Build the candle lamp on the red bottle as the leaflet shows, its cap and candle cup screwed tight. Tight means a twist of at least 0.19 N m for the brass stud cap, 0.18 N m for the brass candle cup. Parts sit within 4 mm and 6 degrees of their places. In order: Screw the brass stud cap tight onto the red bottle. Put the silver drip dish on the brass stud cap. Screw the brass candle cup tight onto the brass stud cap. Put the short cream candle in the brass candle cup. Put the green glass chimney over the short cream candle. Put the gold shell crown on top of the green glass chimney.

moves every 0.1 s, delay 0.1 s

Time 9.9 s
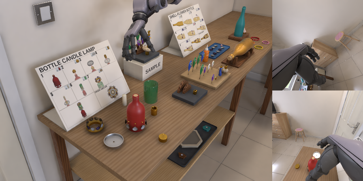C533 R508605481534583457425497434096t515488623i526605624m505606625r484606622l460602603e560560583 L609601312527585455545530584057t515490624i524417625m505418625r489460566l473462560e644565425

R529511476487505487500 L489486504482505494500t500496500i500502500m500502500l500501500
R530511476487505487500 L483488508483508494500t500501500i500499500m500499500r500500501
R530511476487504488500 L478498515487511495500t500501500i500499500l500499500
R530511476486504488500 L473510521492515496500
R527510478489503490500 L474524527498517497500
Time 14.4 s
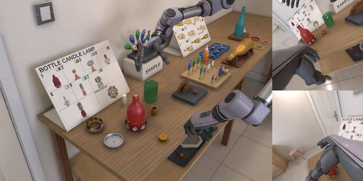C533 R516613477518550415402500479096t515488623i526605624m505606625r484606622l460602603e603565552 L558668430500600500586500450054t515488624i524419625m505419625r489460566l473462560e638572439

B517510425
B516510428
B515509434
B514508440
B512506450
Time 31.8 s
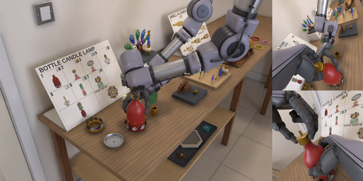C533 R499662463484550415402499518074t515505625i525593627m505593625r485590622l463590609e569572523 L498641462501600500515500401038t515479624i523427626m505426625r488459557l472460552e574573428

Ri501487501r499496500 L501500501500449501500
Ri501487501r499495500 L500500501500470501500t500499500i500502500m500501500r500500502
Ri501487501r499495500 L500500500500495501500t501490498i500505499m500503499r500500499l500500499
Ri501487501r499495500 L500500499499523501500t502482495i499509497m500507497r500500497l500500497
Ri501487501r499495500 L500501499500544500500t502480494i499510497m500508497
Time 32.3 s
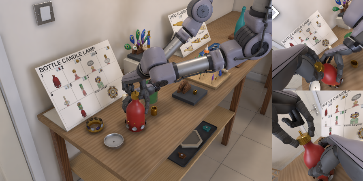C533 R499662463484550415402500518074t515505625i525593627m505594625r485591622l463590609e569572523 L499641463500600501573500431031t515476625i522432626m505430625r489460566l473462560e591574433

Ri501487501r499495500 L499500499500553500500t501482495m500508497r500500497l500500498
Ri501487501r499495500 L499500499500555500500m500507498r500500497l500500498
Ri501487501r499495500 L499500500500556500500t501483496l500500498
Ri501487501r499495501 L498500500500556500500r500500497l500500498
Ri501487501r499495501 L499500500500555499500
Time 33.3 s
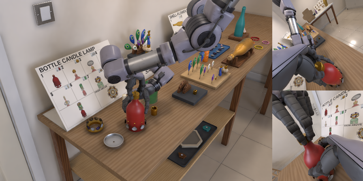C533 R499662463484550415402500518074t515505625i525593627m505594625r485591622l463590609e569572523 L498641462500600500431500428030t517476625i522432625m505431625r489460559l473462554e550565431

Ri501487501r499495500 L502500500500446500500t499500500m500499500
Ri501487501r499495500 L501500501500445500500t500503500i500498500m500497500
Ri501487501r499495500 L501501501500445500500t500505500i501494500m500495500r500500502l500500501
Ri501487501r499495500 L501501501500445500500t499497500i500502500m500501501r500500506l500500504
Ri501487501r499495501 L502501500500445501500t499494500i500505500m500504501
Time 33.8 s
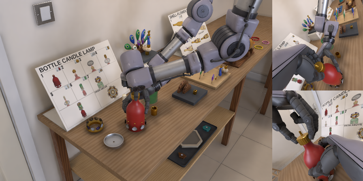C533 R499662463484550415402499518074t515505625i525593627m505594625r485591622l463590609e569572523 L498641462501600500516500401038t516480625i523427625m505427625r489460561l473462556e574573428

Rt502528497i501487501r499495501 L501500500500449501500r500500503
Ri501487501r499495500 L501500501500469501500t501496499m500502499
Ri501486501r499495500 L500500501500495501500t502487497i500506499m500505498r500500498l500500499
Ri501486501r499495500 L500500500499523501500t503480494i499509497m500509496r500500497l500500497
Ri501487501r499495500 L499500499499544501500t502482495m500508497r500500497
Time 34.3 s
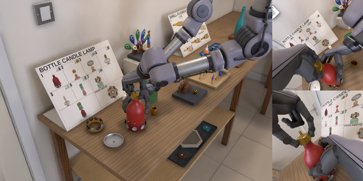C533 R499662463484550415402499518074t515505625i525593627m505594625r485591622l463590609e569572523 L499641462501600501573500431030t515476624i522431626m505430625r489460565l473462559e591574433

Ri501487501r499495500 L499500499500554500500i499509498m500508498r500500497l500500498
Ri501487501r499495500 L499500500500555500500m500508498r500500497l500500498
Ri501486501r499495500 L499500500500555500500t500482495r500500497l500500498
Ri501486501r499495500 L499500500500554499500r500499497l500500498
Ri501486501r499495500 L498500500500555499500t500483496m500507498r500499497l500499498
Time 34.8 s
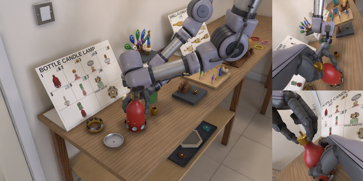C533 R499662463484550415402499518074t515505625i525593627m505594625r485591622l463590609e569572523 L499641462499600500488500401028t516475624i522432625m505432625r489460560l473462555e567571428

Ri501487501r499495501 L498500501500551499500t500487497i500506498m500505498
Ri501487501r499495501 L499499501500531499500t500496499i500502499m500502499r500501501l500500501
Ri501486501r499495500 L500500501500506499500t500501500i500499500m500499500r500501502
Ri501487501r499496500 L501500500500478500500
Ri501486501r499496500 L500500500500456500500m500499500
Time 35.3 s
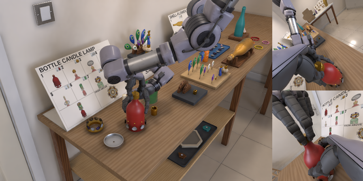C533 R499662463484550415402500518074t516505625i525593627m505594625r485591622l463590609e569572523 L498641462500600500431500428031t516476624i522431625m505431625r489460559l473462554e550565431

Ri501487501r499495500 L502501500500447499500t500501500i500499500m500499500
Ri501487500r499495500 L501501500500445500500t500503500i500498500m500497500
Ri501487500r499495500 L502501501500445500500t500505500i501494500m500495500r500500502l500501501
Ri501487501m499488500r499495500 L502500501500446500500t499498500i500502500m500502500r500500507l500501505
Ri501487501r499495500 L501500501500445501500t499494500i500505500m500505500
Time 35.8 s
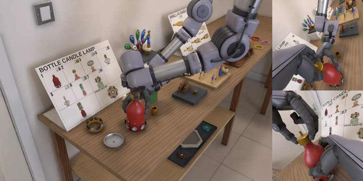C533 R499662463484550415402499518073t515505625i525593626m505594625r485591622l463590609e569572523 L498641462501600500516500401038t516480624i523427625m505427625r489460560l473462555e574573428

Ri501487501r499495500 L501500501500448501500t500494500r500500504
Ri501487501m499488499r499495501 L501500501500469501500t500499500i500501500m500500499
Ri501487501m499488499r499494501 L500500500499495501500t502490498i500504499m500504499r500500499l500500499
Ri501487501m499488499r499495500 L500501500499523501500t503480495i499509498m500508497r500500497l500500497
Ri501487501r499496500 L500501500500544500500t503478494i499510497m500510497
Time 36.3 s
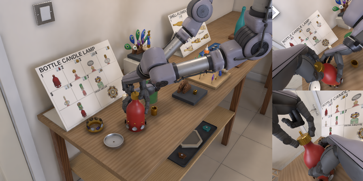C533 R499662463484550415402499518074t515505625i525593626m505594625r485591622l463590609e569572523 L499641462500600500573500432031t514477624i522431625m505430625r489460566l473463559e591574433

Ri501486501r499495500 L499500499500553500500i499511497m500510497r500500497l500500497
Ri501487501r499495500 L499500500500555500500t501480495i499510498m500509498r500500497
Ri501487501r499495500 L500500500500554500500t500481495i499509498m500508498r500500497l500500498
Ri501487501r499495500 L499500500500555499500t500482495i499508498m500507498r500500497l500500498
Ri501487501m499488500r499495500 L499500500500556499500t499484496m500506498r500499497l500499498
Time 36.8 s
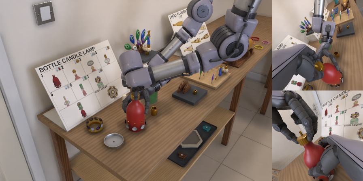C533 R499662463484550415402499518074t515505625i525593626m505594625r485591622l463590609e569572523 L499641462499600500490500401028t516475624i522432625m505432625r489460561l473463555e568571428

Ri501486501m499488500r499495500 L499500500500551499500t499489498i500505499m500504499r500500498
Ri501486501r499495500 L500500500500530499500t500496500i500502500m500502500r500500501l500500501
Ri501486501m499488499r499495501 L499500501500506499500t500501500i500501500m500501500
Ri501487501m499488499r499495501 L501501500500478499500i500500499m500500499r500500502
Ri501487501m499488499r499495500 L500501500500456500500i500499500m500499500
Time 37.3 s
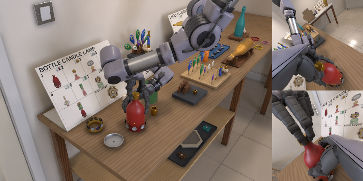C533 R499662463484550415402500518074t515505625i525593626m505594625r485591622l463590609e569572523 L498641462500600501431500428031t516477625i522431626m505432625r489459559l473462554e550565431

Ri501487501m499488499r499496500 L502501500499447500500t500500499i500499500m500499500
Ri501487501m499488499r499496500 L502500500500444500500t500502500i500497500m500497500
Ri501487501m499488499r499495500 L501500501500444500500t500505500i501494500m500495500r500500502l500500502
Ri501487501m499488499r499495500 L501501501500444500500t499500500i500502500m500502500r500501506l500500505
Ri501487501m499488500r499495500 L501500501500445501500t500499500i500505500m500505500
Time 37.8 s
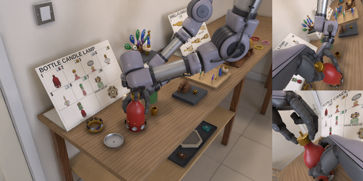C533 R499662463484550415402499518074t515505625i525593626m505594625r485591622l463590609e569572523 L498641462501600500516500401038t515480624i523427625m505428625r489459561l473462555e574573428

Ri501487501m499488500r499495500 L501500500500448501500t500499500r500500503
Ri501487501m499488499r499495500 L501500501500468501500t500496500i500501500m500501500
Ri501486501m499488499r499495500 L501500500500488501500t501488498i500504499m500505498r500499498l500500499
Ri501486501m499488499r499495500 Lt502479495i499509498m500509497r500500497l500500497
Ri501487501m499488499r499495500 L500500500t501482496r500500497
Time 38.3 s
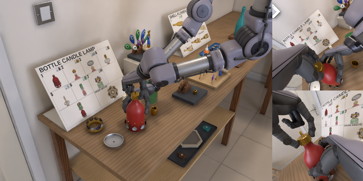C533 R499662463484550415402499518074t515505625i525593626m505594625r485591622l463590609e569572523 L499641462500600501576500435031t515477624i522431625m505431625r489460566l473462559e591573433

Ri501486501m499488499r499495501 L500500500499503500500t501483496i499510498m500510497r500500497l500500498
Ri501486501m499488499r499495501 L500500500499519500500r500500497l500500498
Ri501486501m499488499r499495500 L500500500500536500500t501484496i499508498m500509497r500500497l500500498
Ri501486501m499488499r499496500 L500500499501543500500t501485496r500500497l500500498
Ri501487501m499488499r499496500 L500500499501544500500t501486496i500507498m500507497r500499497l500499498
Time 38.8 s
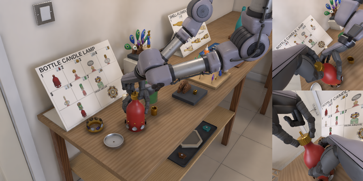C533 R499662463484550415402499518074t515505625i525593626m505594625r485591622l463590609e569572523 L499641462500600500555500417029t515476624i522432625m505432625r489460560l473462555e586574431

Ri501486501m499488499r499495500 L499500499500545500500t501487497i500506498m500507498l500499498
Ri501486501m499488499r499495500 L499500499500545500500m500506498r500499498l500499498
Ri501486501m499488499r499495500 L499500499500545500500r500499498l500499498
Ri501486501m499488500r499495500 L499500500500545499500t499485497i499507499m500507498
Ri501486501m499488500r499495500 L499500500500545499500i499508498r500499499l500499499
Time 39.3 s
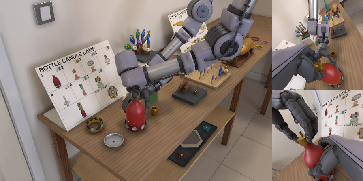C533 R499662463484550415402499518074t515505625i525593626m505594625r485591622l463590609e569572523 L499642462499600500476500403029t516476624i522432625m505432625r488458556l472461552e564570428

Ri501486501m499488499r499495500 L499500500500542499500t499489498i500506499m500506498
Ri501486501m499488499r499495500 L499500500500526500500t500496499i500502499m500502499
Ri501486501m499488499r499495500 L499500500500503500500t500501500i500499500m500500499r500501501l500501501
Rt502528497i501486501m499488499r499495500 L501500500499477500500m500499500
Ri501486501m499488499r499495501 L500500501499456500500t500501500
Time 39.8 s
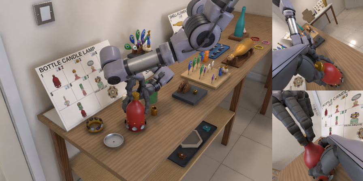C533 R499662463484550415402500518074t515505625i525593626m505594625r485591622l463590609e569572523 L498642462500600501430500428031t516476624i522430625m505431625r488458556l472460551e550565431

Ri501487501m499489499r499495501 L501501500500447499500t500501500i500500499m500499500
Ri501487500m499488499r499495500 L501501500501444500500t500503500i500497500m500497500
Ri501487500m499488499r498496500 L501500501500444501500t500505500i500495500m500495500r500501502l500501502
Ri501487501m499489500r498496500 L502500501500445500500t499497500i500500501m500502500r500502510l500502508
Ri501487501m499488499r499495500 L501500501500445500500t499494500i500504500m500505500
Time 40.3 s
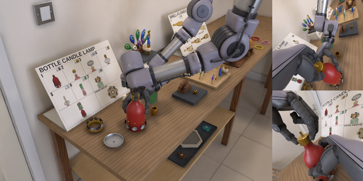C533 R499662463484550415402499518073t515505625i525593626m505594625r485591622l463590609e569572523 L498642462501600500516499401038t516480624i523427625m505427625r488459557l473461552e574573428

Ri501487501m499488499r499495500 L501501501500448501500r500500506
Ri501486501m499488499r499495500 L501500501500469502500t500499500i500501500m500501500
Ri501486501m499488499r499495500 L501500501500494501500t502489497i500504499m500504498r500499499l500499499
R500500500i501486501m499488499r499495500 L500500500500523501500t503479494i499509497m500509496r500500497l500500497
Ri501486501m499488500r499495500 L500500500500544500500t503477493i499510497m500510496r500500497
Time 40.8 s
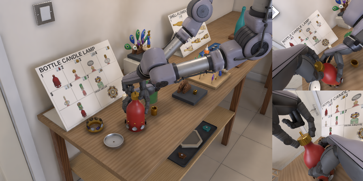C533 R499662463484550415402499518074t515505625i525593626m505594625r485591622l463590609e569572523 L499642462500600500573500431031t515476624i523430625m505431625r489460566l473463559e590574433

Ri501486501m499488500r499495500 L499500499500553500500t501479494i499510498m500510497r500500497l500500498
Ri501486501m499488499r499495501 L499500500500555500500r500500497l500500498
Ri501486501m499488499r499495501 L500500500500555500500t501480494r500500497l500500498
Ri501486501m499488499r499495500 L499500500500556499500t501481495i499509498m500509497r500500497l500500498
Ri501486501m499488499r498496500 L499500500500556499500t501482495i499508498m500508497r500499497l500499498
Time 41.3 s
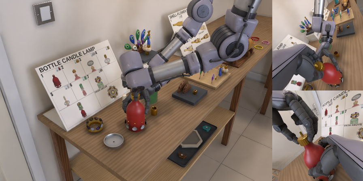C533 R499662463484550415402500518074t515505625i525593626m505594625r485591622l463590609e569572523 L499642462499600500490500401028t516475624i522431625m505432625r489460561l473463555e567571428

Ri501486501m499488499r498496500 L499500500500552499500t500487497i500506499m500506498r500500498
Ri501487501m499488499r498495500 L499499500500530499500t500496499i500502499m500502499r500500501l500500501
Ri501487501m499488499r498495500 L499499501500506499500t500501500i500499500m500499500
Ri501487501m499489500r499495500 L501500500499477500500r500500502
Ri501486501m499488500r499495500 L501500500499456500500
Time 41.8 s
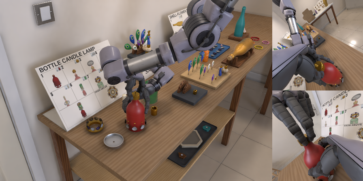C533 R499662463484550415402500518074t515505625i525593626m505593625r485591622l463590609e569572523 L498642462500600501431501428031t516476624i523430625m505431625r489459559l473462555e549565431

Ri501487501m499489500r499495500 L502501500500447500500t500501500i500500499m500499500
Ri501487501m499488499r499495500 L501501500501445500500t500502500i500498500m500497500
Ri501487501m499488499r499495501 L501501501501445500500t500505500i500495500m500495500r500500502l500500501
Ri501487501m499488499r499495501 L501500501500445500500t499500500i500499501m500502500r500501506l500500505
Ri501487501m499489499r498495500 L501500501500445501500t500499500i500504500m500505500
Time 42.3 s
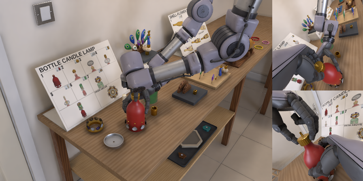C533 R499662463484550415402500518074t515505625i525593626m505593625r485591622l463590609e569572523 L498642462501600500516500401037t515479624i523427625m505427625r489460561l473462555e573573428

Ri501487501m499489499r498496500 L501500500500449501500t500499500r500500503
Ri501487501m499489499r498496500 L501500501500469501500i500505500m500503500
Ri501486501m499488499r498495500 L500500500500494501500t500493499i500502500m500503499l500500499
Ri501486501m499488500r498495500 L500501500499523500500t501482496i500506498m500508497r500500498l500500497
Ri501487501m499488500r498495500 L500501499499544500500t501480495i499508498m500509497r500500497
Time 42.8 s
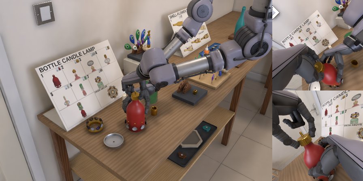C533 R499662463484550415402499518074t515505625i525593626m505594625r485591622l463590609e569572523 L498642462500600501573500431032t515478624i522431625m505432625r489460566l473462560e590574433

Ri501487501m499488500r498495500 L499500499500553500500m500509497r500500497l500500498
Ri501487501m499488499r498495500 L499500499501555500500t501481495i499508498m500509497r500500497l500500498
Ri501487501m499488499r498495500 L499500499500554500500t501480494i499509497m500510496r500500497l500500498
Ri501487501m499488499r498495500 L499500500500555500500t501479494i499510497m500512496r500500497l500500498
Ri501487501m499488499r498495501 L499500500500556499500t501481495r500499497l500500498
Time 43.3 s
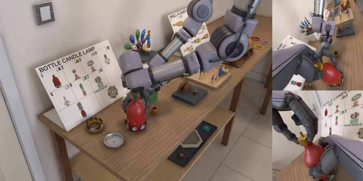C533 R499662463484550415402499518074t515505625i525593626m505594625r485591622l463590609e569572523 L499642462499600500489500401028t516475624i522432625m505432625r489460561l473462555e567571428

Ri501486501m499488499r498495501 L499500500500552499500t500485497i499507499m500508498r500500498
Ri501486501m499488499r498495500 L499499500500531499500t500495499i500502500m500503499r500500501l500500501
Ri501486501m499488499r498496500 L499500500500505499500t500500499i500499500m500499500
Ri501487501m499489499r498496500 L500501500499477500500t500501500
Ri501486501m499489499r498495500 L500500500499456500500m500499500
